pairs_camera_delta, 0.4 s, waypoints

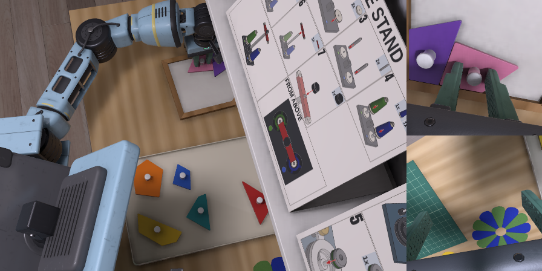R -56 357 1059, -6 41 91, -1 -91 41, 110. L -3 -232 1611, -5 41 91, -95 25 -17, 29. Base. Camera 1399, 6 -41 -91

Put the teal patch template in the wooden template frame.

L: position x=+1 y=-5 z=-11 rotation rx=-0.1 ry=-0.1 rz=+0.0 grip=+9
